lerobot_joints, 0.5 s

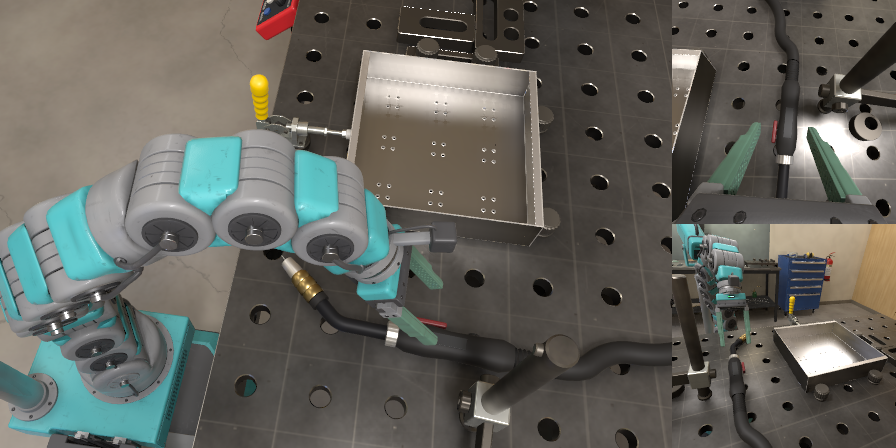R joints 58 1 11 13 -38 31 -165, 49 -520 960, -3 -56 -83, -100 5 0, 62. Torso joints 213. Camera -211 -417 1619, 48 4 -88, 13 -99 3
{"j1.pos": 57.5, "j2.pos": 0.5, "j3.pos": 11.1, "j4.pos": 12.6, "j5.pos": -37.6, "j6.pos": 30.7, "j7.pos": -165.3, "grip.pos": 77, "t1.pos": 213.1}

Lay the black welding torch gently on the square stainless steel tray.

{"j1.pos": 59.9, "j2.pos": 1.5, "j3.pos": 13.5, "j4.pos": 14.1, "j5.pos": -39.8, "j6.pos": 27.6, "j7.pos": -163.9, "grip.pos": 77, "t1.pos": 213.1}
